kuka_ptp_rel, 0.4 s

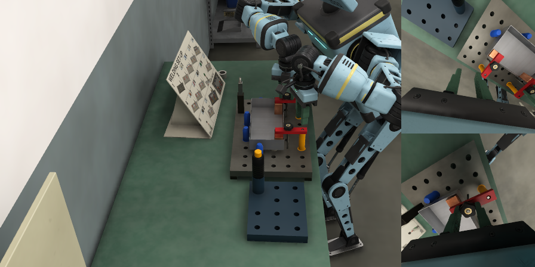R joints 131 -6 -93 101 -77 83 48, 328 115 141, 0 1 -100, -84 54 0, 32. L joints 133 77 -81 117 105 -110 42, 391 399 237, 1 0 -100, 0 -100 0, 31. Torso joints 407. Base. Camera 954 1635 1165, -15 -80 -59, -97 23 -7

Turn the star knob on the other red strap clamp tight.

R: PTP_REL {A1 4.76, A2 -0.42, A3 -3.12, A4 0.01, A5 3.80, A6 -4.02, A7 43.02}
R: GRIP(21.0)
L: PTP_REL {A1 0.43, A2 -0.14, A3 0.28, A4 -0.13, A5 0.27, A6 -0.40, A7 0.12}
SET_torso({t1 -2.5})
